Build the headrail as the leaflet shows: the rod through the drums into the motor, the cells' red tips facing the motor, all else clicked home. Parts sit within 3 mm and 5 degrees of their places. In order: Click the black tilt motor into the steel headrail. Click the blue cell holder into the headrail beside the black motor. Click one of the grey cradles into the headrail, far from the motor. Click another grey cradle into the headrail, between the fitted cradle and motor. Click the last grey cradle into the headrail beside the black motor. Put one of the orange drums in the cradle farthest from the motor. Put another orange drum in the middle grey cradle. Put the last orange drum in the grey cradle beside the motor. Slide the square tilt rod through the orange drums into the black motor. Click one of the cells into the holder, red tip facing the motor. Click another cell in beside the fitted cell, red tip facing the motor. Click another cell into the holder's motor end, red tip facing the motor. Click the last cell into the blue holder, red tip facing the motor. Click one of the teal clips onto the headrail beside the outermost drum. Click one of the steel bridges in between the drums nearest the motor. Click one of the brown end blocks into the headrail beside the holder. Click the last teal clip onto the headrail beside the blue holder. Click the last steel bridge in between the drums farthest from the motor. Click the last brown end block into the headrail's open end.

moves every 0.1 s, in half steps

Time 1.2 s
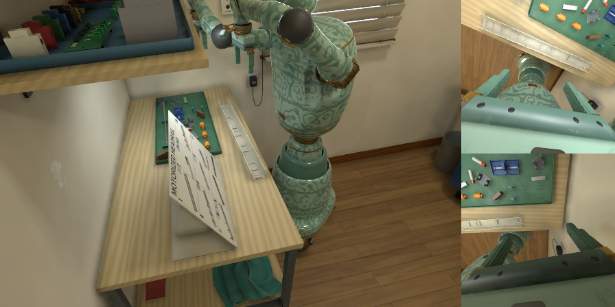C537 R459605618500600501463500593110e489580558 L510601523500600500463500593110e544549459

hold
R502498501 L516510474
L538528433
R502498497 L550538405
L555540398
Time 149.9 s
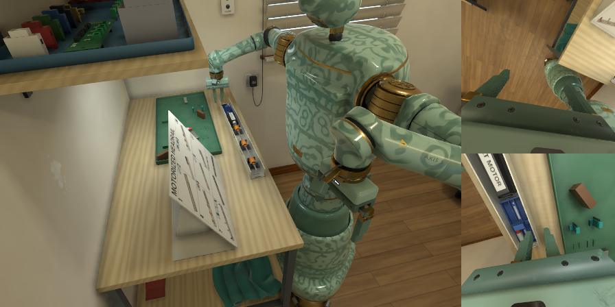C537 R475667581500600499400500492023e546594596 L551622351500600499464501593110e619583332

R393494435500526500500
R396494435500528500500
R399496435500528500503
R396498435502526501500
R393496435502526501500
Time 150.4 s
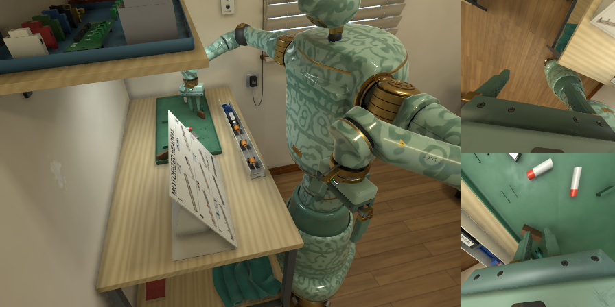C537 R446666564500600500401500517026e513587586 L551622351500600499464501593110e619583331

R393496435500526500500e394478421
R397496436500526500500
R414496447502522501500
R437500460502516501500
R465498480500510503500
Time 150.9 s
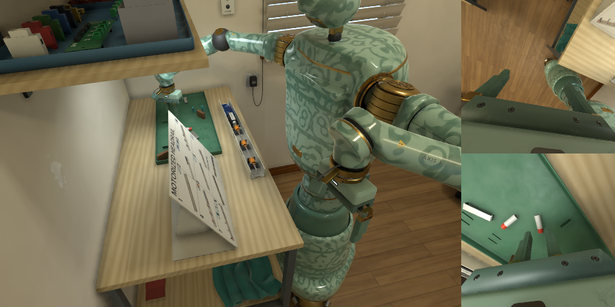C537 R423665550501600501407500536026e489585565 L551622351500600499464501593110e619583331

R489498494
hold
hold
hold
hold
R500500503
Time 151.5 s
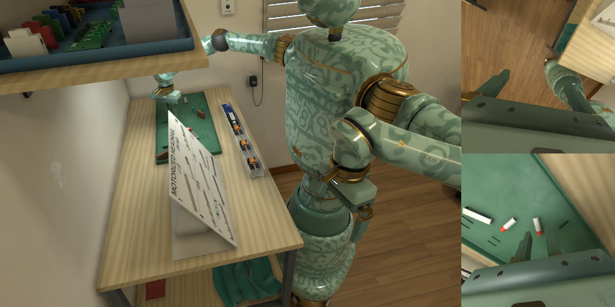C537 R422665550500600501407500537026e488585564 L551622351500600499464501593110e619583332

R500498503
hold
hold
hold
R503528502500498500500
R505556504
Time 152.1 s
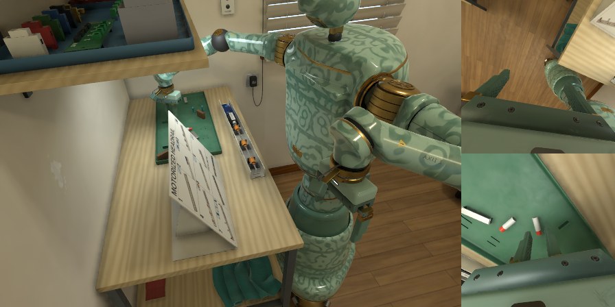C537 R423667550500600501407500536026e488586564 L551622351500600499464501593110e619583332

R506562502498498499500
R504550501
R503532502
R502512501
hold
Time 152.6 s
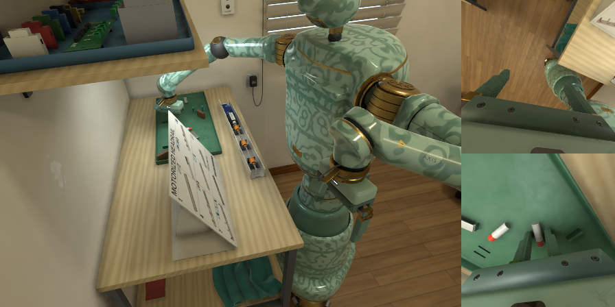C537 R423679551501600500407500536026e487592561 L551622351500600499464501593110e619583331

hold
R500498500500500500474
hold
hold
hold
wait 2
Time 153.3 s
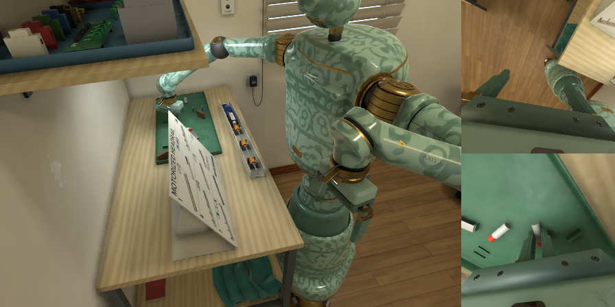C537 R423679551500600500407500535013e487592561 L551622351500600499464501593110e619583332

R502462501499504502500
R508428503500512503500e519454531
R525434504498536506500e532456546
R541462507493562509500e550482563
R547486509490576510500e557498563
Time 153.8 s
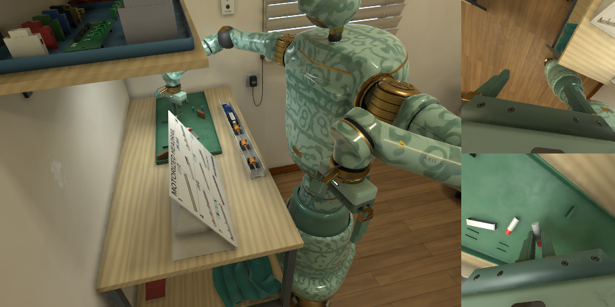C537 R429667552494600498424496565013e494585571 L551622351500600499464501593110e619583331

R547496509488578508500
R548498507485578509500
R548500507484576510500
R548500507483576509500
R548500507479576507500
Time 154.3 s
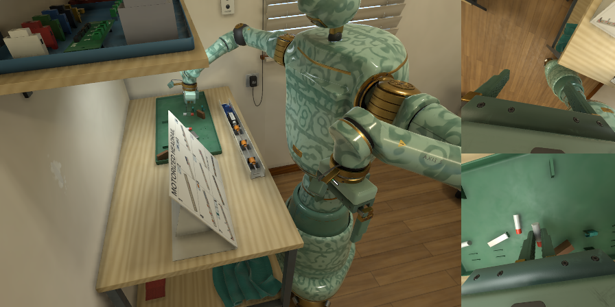C537 R442667554481598493488504599013e511586585 L551622351500600499464501593110e619583332

R547500509478576505500
R547500509476576504500
R548500507473576504500
R546500506472574503500e569518522
R545500508472574503500
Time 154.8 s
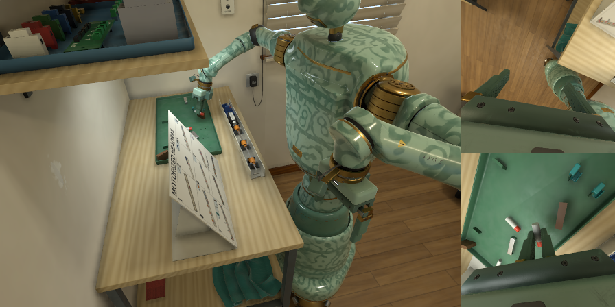C537 R455667556469594488555528579013e529590594 L551622351500600499464501593110e619583332

R545498508469572503500
R548500507466572501500
R545500508468566502500e573518507
R526498506479542501500e549518503
Re517508501
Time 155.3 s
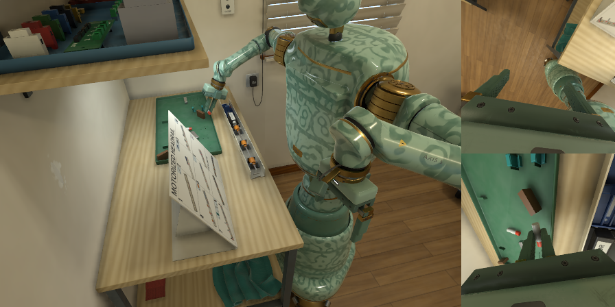C537 R465667558460590485584543532013e547594597 L552622351500600499464501593110e619583332

R500500500
hold
B500500499
B497496489
R500500500 B492490471
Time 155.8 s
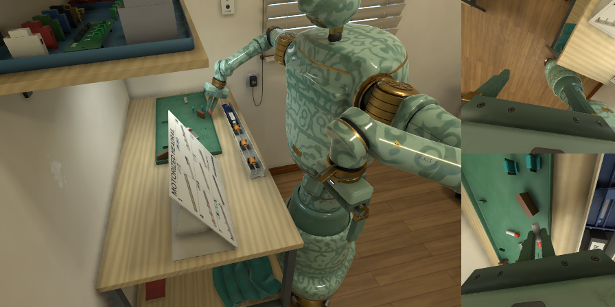C537 R467667561460590486585543530013e549595598 L549622353500600500466500594110e618583332

B488485456
B486483451
B487485456
B491490469
hold
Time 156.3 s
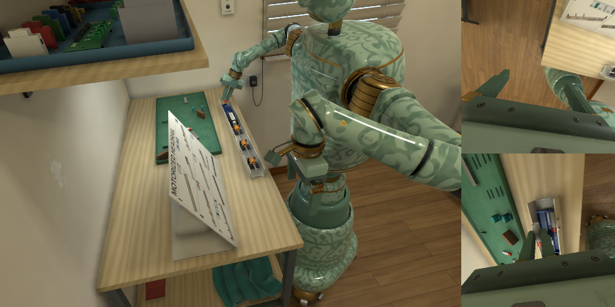C537 R486667588458590492589543517013e573595611 L536622369500600499481501598110e600583338

hold
hold
hold
hold
hold
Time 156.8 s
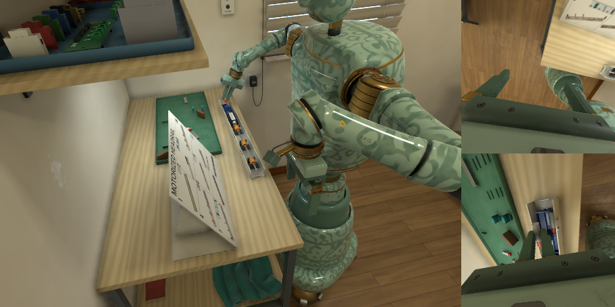C537 R486667588458590492589543518013e574595612 L536622369500600499481501598110e599583338

hold
R498506503
R497516508501502498500
R495520509
R497516508502502497500
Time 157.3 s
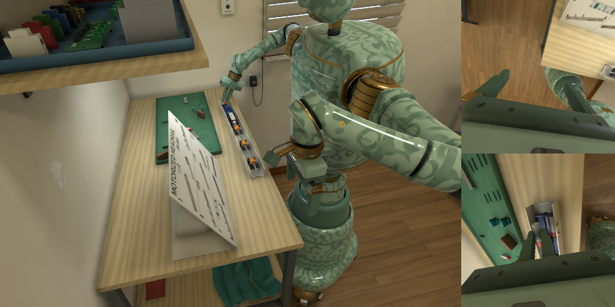C537 R485670589459591493589542517013e572594612 L536622369500600499481501598110e599583338

R498508503501502498500
R500504500
R501512498
R500522497e480488502
R499520494e478484503
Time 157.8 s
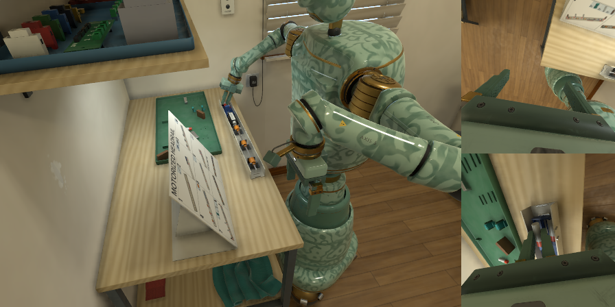C537 R484674589459591494590541517013e568593612 L536622369500600499481501598110e599583338

R501512493e484492500
R501506493e489492501
R502504494498500499514e489492501
R501502496498500499503
hold
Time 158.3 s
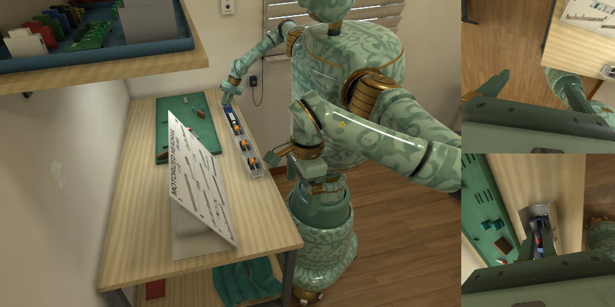C537 R484676588460591494590541517016e566591613 L536622369500600499481501598110e599583338

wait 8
R500500500
hold
hold
R497498498
R495494496
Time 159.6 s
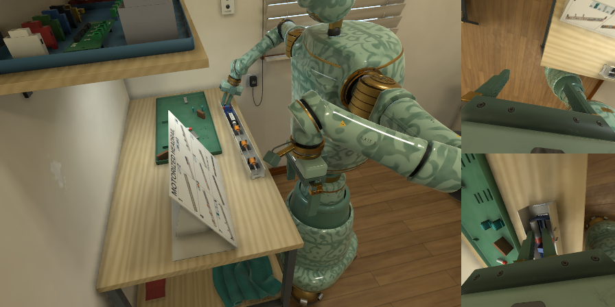C537 R484676588460591494590541516016e565591613 L536622369500600499481501598110e599583338

R501488498
R504488501502500491503
R506496505507500469500
R506502505512500453500
R506502505514498444500
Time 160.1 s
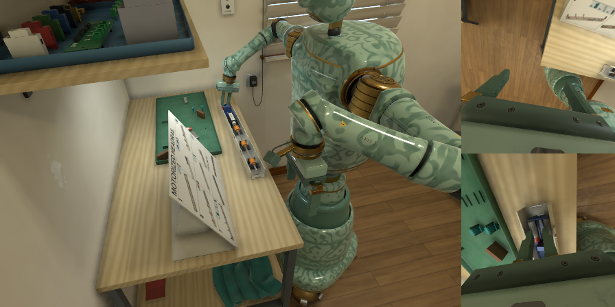C537 R485674588483599499597517518019e557589612 L536622369500600499481501598110e599583338

R508502503510498452500
R506506499506498474500
R504512498502500491500
R502516497
R502518497
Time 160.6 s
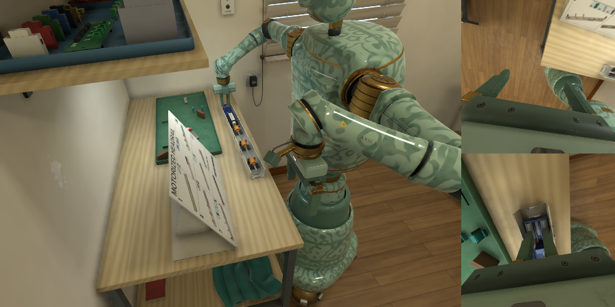C537 R486676588500600502598500519019e545589610 L536622369500600499481501598110e599583338

hold
hold
hold
R502476497
R498444493500496500503
R471448469500474500500
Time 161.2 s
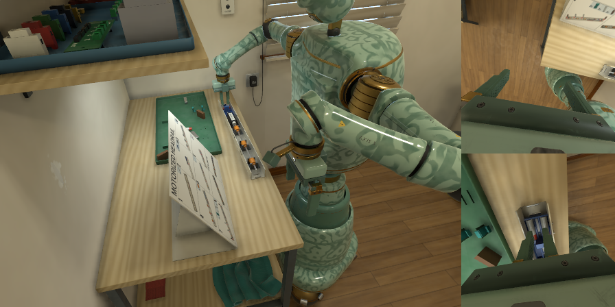C537 R485670587500600502598499520021e547588611 L536622369500600499480501598110e599584338

R443472440500448500500
R426488423501436498500
R422494418500432500503e400490456
R424496419500432500500
R424494419500432500500
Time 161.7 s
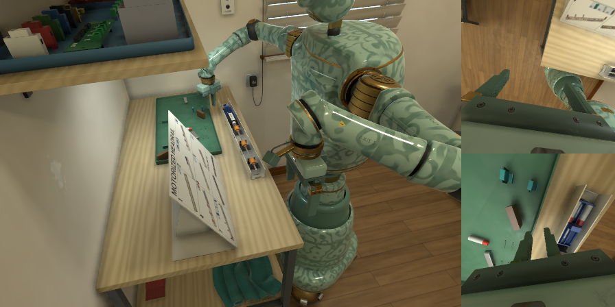C537 R466666568500600502571498570025e524586601 L536622369500600499481501598110e599583338

R424496416497430500500
R422496418497430500503
R424496419499432502500
R426496420499434502500
R438496433499446502500
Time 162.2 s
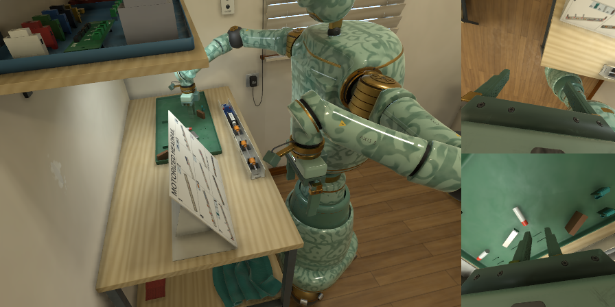C537 R445665546501600501513499599028e502589581 L536622369500600499481501598110e599583338

R456498452499460502500
R476498478500480503500
R494498495500494503500
R500498500
hold
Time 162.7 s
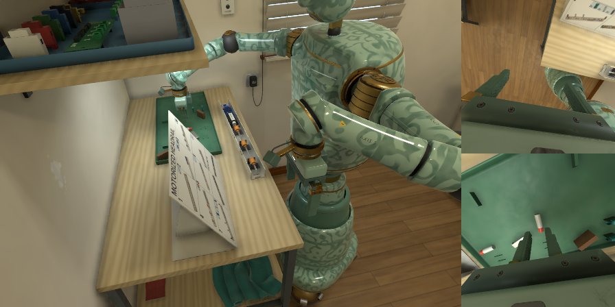C537 R439665539500600501494499600028e498590574 L536622369500600499481501598110e599583338

R500504500
R499528502
R498552503e496520489
R499558502
R499550502499498502500
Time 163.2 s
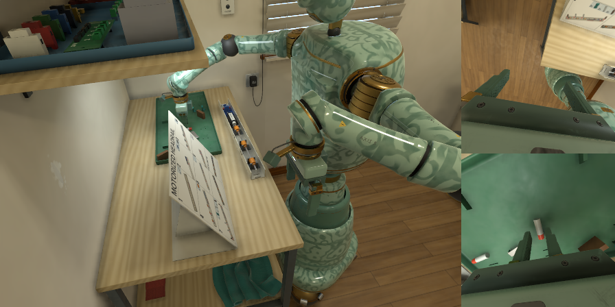C537 R438674540500600501495499600028e497594571 L536622369500600499481501598110e599584338

R500530500
R502512501
hold
hold
hold
R500500500500502500473
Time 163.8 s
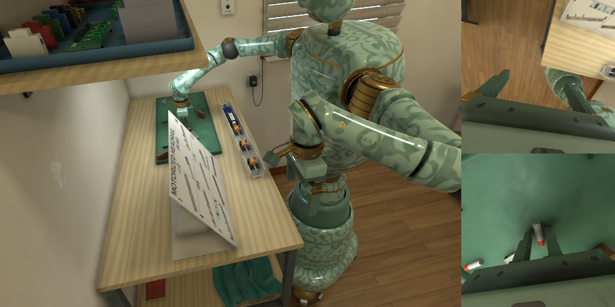C537 R438678540499600500494500600028e497597571 L536622369500600499481501598110e599583338

hold
hold
hold
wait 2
R502464501502500501500
R508432506500504503500
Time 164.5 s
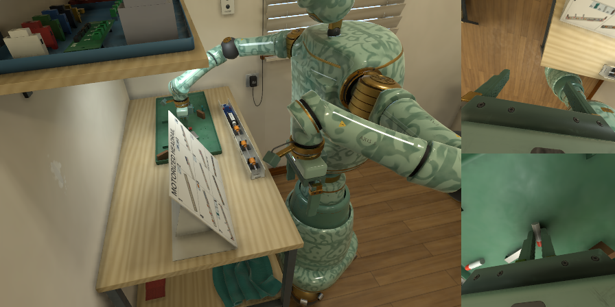C537 R438676540499600501495499600013e497595572 L536622369500600499481501598110e599583338

R533438523498526506500
R559464542496548512500
R576484553492562517500
R582498555488568516500
R584502555483570518500
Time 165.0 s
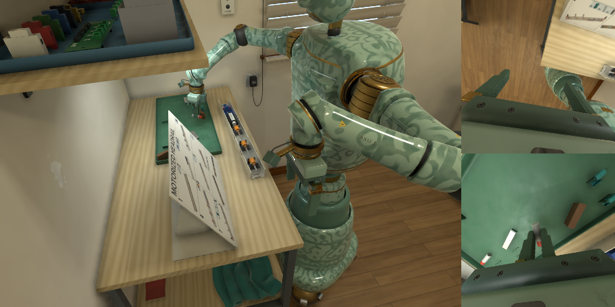C537 R453667550486599499538507592013e513588593 L536622369500600499481501598110e599583338

R586504556482568516500
R584502555479566517500
R582502555476568514500
R583502556473568514500
R580502554473564514500
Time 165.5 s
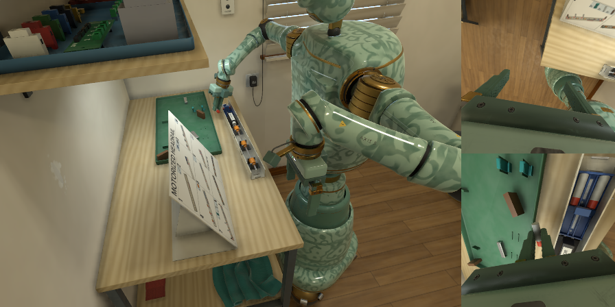C537 R476668565467594495582531548013e546588610 L536622369500600499481501598110e599583338

R566502542476552511500e609496518 Le502500501
R548502530481536508500e581502508
R523500516489520504500
R508500506497506500500
hold
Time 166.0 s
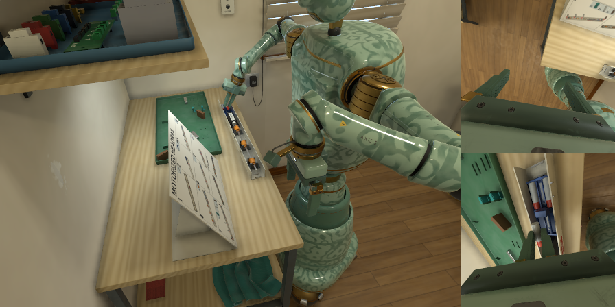C537 R488668572459591493589542517013e564588613 L536622369500600499480501598110e600583338

hold
R498510499
R497522498501500498500
R497526498
R498526499
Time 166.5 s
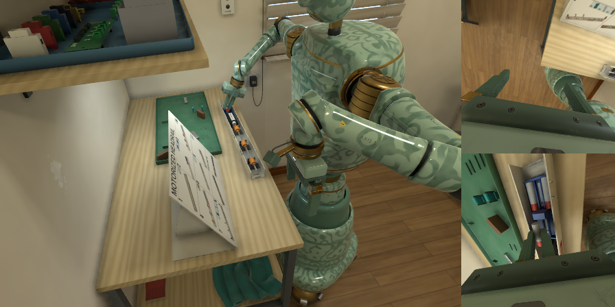C537 R487672572459591493590541517013e560588613 L536622369500600499481501598110e600583338

R498520503
R498510506
R499506504
R499506502500500500514
R500502500500500500503
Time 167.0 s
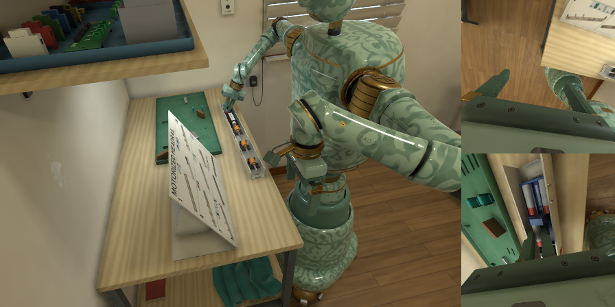C537 R486676573459591493589541518013e558588612 L536622369500600499481501598110e600583338

hold
hold
hold
hold
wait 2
R497498500
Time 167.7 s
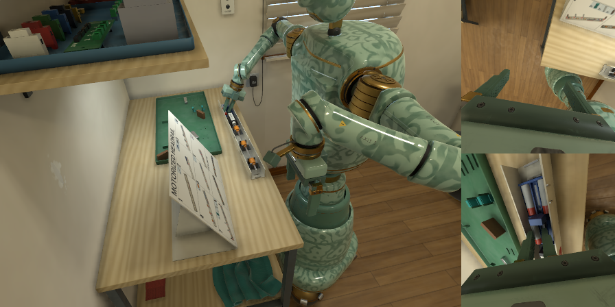C537 R486676573460591493589541518016e558588612 L536622369500600499481501598110e600583338

hold
R499492502
R503488502500500497503
R507492501505500478500
R508500499511500458504
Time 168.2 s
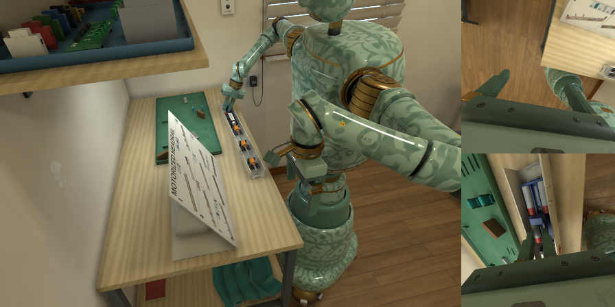C537 R487674573466594494592535518016e557588612 L536622369500600499481501598110e600583338

R507502498512500446500
R507502498512500446500
R506504499508498468500
R504510501
R505516504501500496500
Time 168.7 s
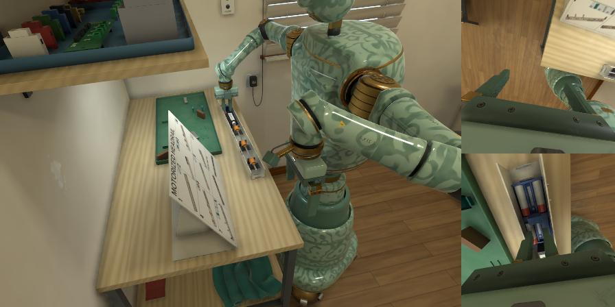C537 R488675573499600501598501519020e542589609 L536622369500600499481501598110e599583338

R502518504
R499514502
R500512503500500500500
hold
hold
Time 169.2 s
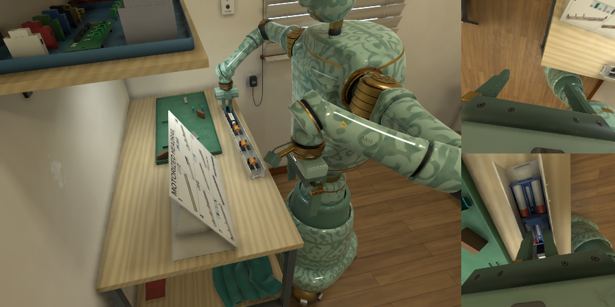C537 R488676573499600501598501519020e541589609 L536622369500600499481501598110e600583338

R499476504501500498500
R497444500501494498500
R489448476500468500500
R480472448502438501500
R473488435503424500500
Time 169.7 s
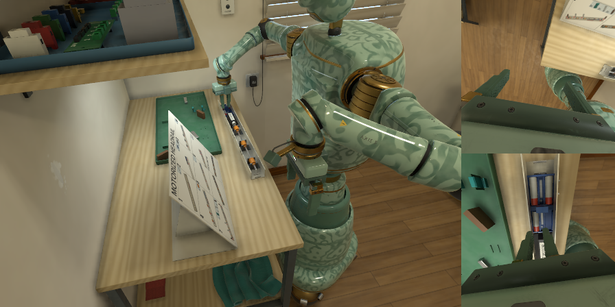C537 R486667568499600501591501542020e539588608 L536622369500600499480501598110e600583338

R473496435501422498503
R473498438500422500500e440496473
R474498436500422500500
R473496435500422500500
R473498435500424500500
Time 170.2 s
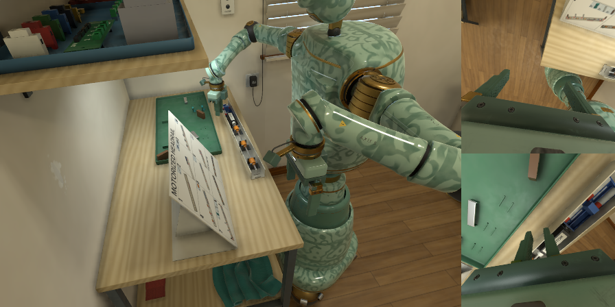C537 R478666549499600501538499593023e522588600 L536622369500600499481501598110e599584338

R471498436499424502500
R473498438500422500503
R474496436500422500500
R473496435500422500500
R471498436499422502500
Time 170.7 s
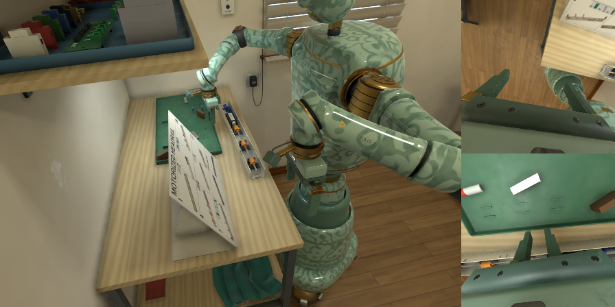C537 R469666532499600501465499594026e508590588 L536622369500600499481501598110e599584338

R474498436499422502500
R474496436500422500500
R473498438502424501500
R471498436502424501500
R473496435500422500503e468506441
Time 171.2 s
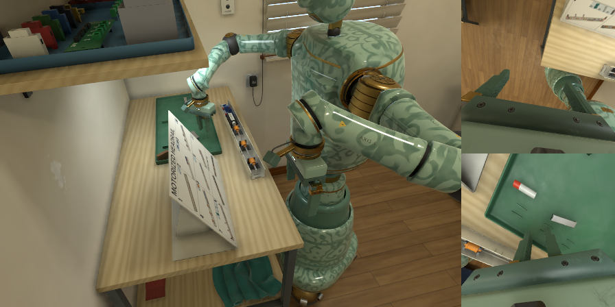C537 R461665514499600501411499545026e497593573 L536622369500600499481501598110e599584338

R473496435500422500500e470506438
R473498438499422502500
R476498440499428502500
R479498450499438502500
R488498470499464502500
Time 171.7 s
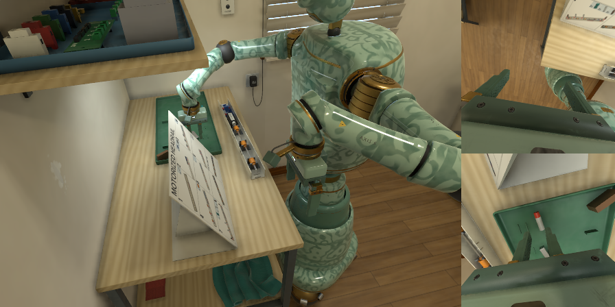C537 R454665498500600500402500478029e491596557 L536622369500600499481501598110e599583338

R496500492502488501500
hold
hold
R502528501
R500556503
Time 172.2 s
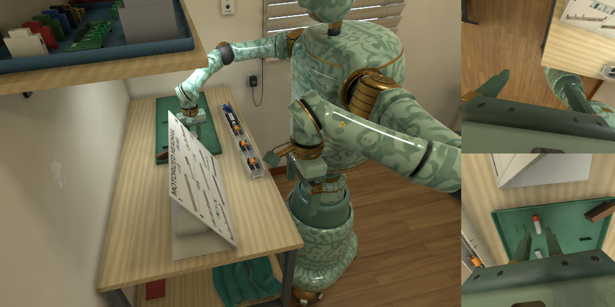C537 R453667497500600501404500473029e491598555 L536622369500600499481501598110e599583338

R500562503
R502552501
R502532501
R500512500
hold
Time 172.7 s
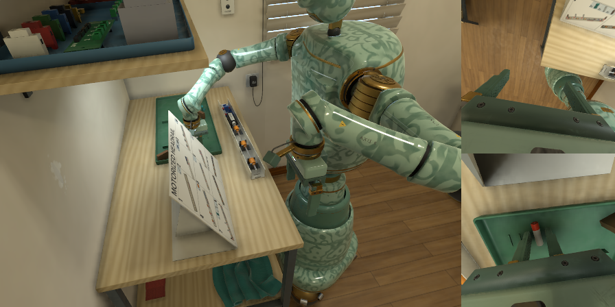C537 R453679497500600501404500473029e492604554 L536622369500600499481501598110e599583338

hold
R502500501500498500471
hold
hold
hold
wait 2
